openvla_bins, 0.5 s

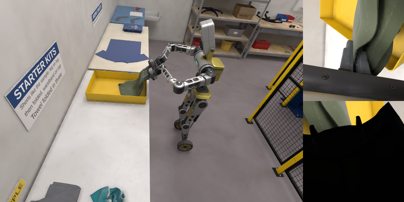R -65 -310 1687, -84 46 27, -53 -63 -57, 6. L -74 -214 1603, -84 39 38, 54 62 57, 4. Base. Camera 2010, 11 -72 -68

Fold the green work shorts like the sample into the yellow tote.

104 84 89 125 134 121 14 103 78 88 125 132 123 11 128 128 128
